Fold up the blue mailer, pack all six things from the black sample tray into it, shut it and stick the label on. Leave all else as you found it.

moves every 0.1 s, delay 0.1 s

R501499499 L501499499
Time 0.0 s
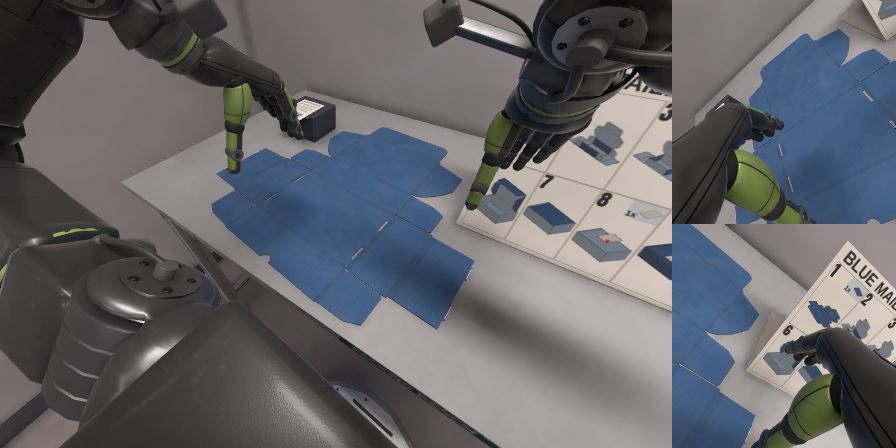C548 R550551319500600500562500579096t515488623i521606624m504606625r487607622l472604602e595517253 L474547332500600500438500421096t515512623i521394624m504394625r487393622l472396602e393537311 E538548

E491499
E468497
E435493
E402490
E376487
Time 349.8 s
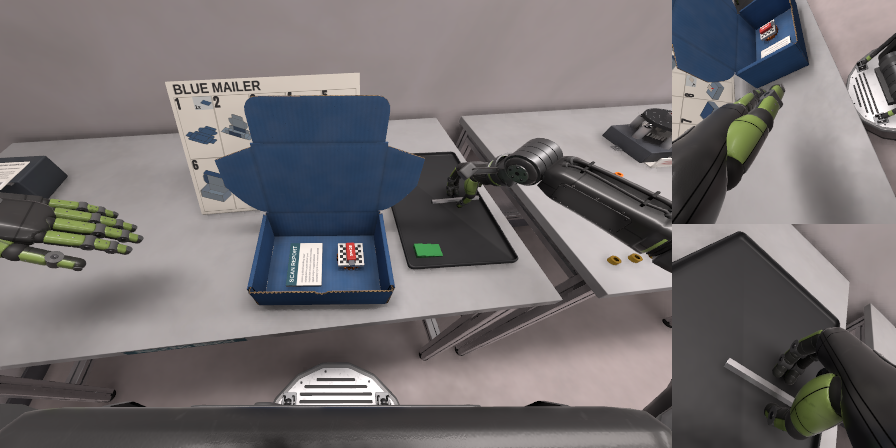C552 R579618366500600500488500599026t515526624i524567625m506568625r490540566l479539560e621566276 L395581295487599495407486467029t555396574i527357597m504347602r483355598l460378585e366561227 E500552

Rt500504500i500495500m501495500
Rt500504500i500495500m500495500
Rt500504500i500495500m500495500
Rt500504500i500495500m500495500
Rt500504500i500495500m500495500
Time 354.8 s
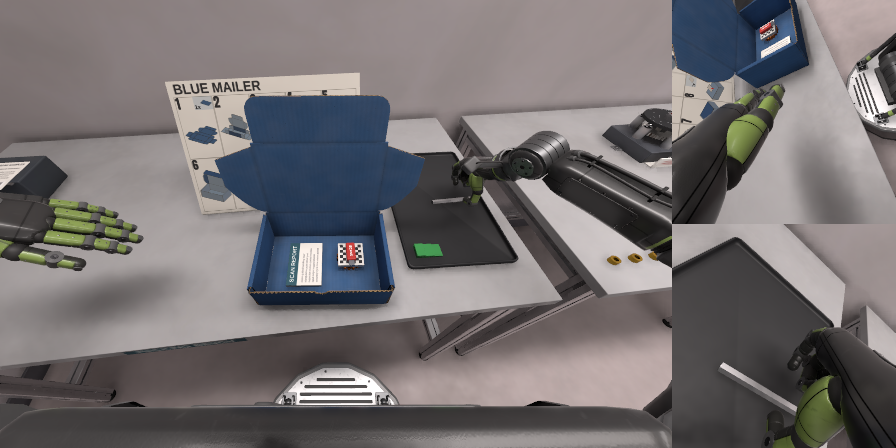C552 R580614366500600500488500599027t516517607i516575608m506543574r490540566l478539560e621565276 L395581295487599495407486467029t555396574i527357597m504347602r483355598l460378585e366561227 E500552

Rt501510499i500495500
Rt501507500i501495500
Rt499497500i500499499
Rt499495500i500498500
Rt501500500i500498500
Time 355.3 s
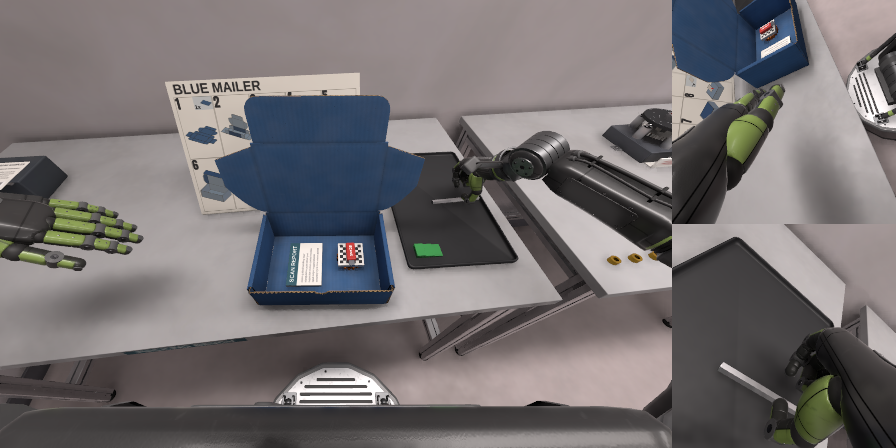C552 R580614366500600500488500599016t517524606i517568607m506543574r490540566l478539560e621565276 L395581295487599495407486467029t555396574i527357597m504347602r483355598l460378585e366561227 E500552

Rt501503500
Rt501504500i500499500
R500500500i501498499
R501505500t500502500i500500501
R502510501t500502499i500497499
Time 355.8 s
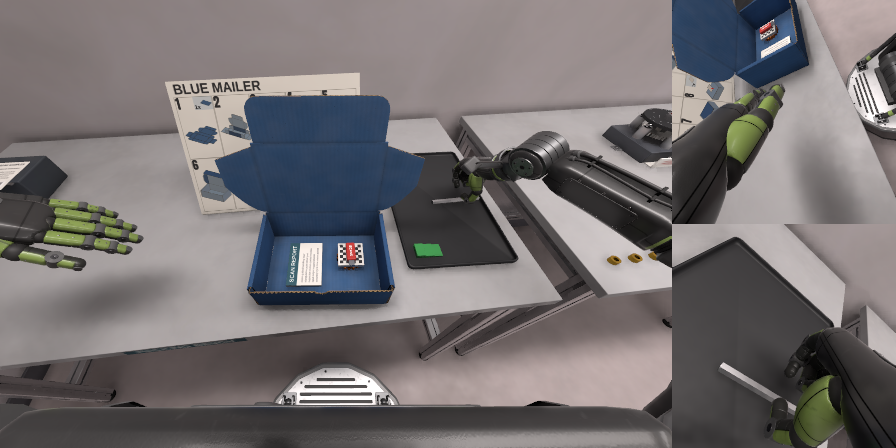C552 R580615367500600500488500599013t517527606i518565607m506543574r490540566l478539560e621565276 L395581295487599495407486467029t555396574i527357597m504347602r483355598l460378585e366561227 E500552

R501512500t500501500i500501500
R500512500i500501500
R500508499
hold
hold
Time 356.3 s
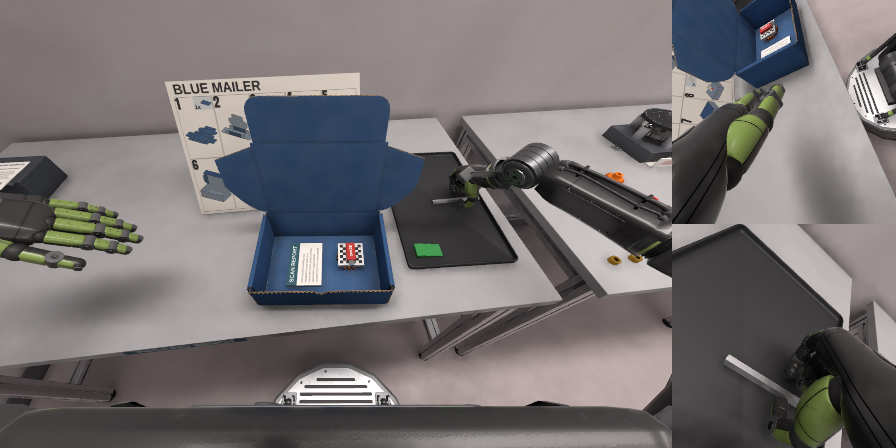C552 R580621367500600500488500599012t517528606i518566608m506543574r490540566l478539560e621567276 L395581295487599495407486467029t555396574i527357597m504347602r483355598l460378585e366561227 E500552

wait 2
R501501500
R501502500
R500502500
R500502500
R500502499
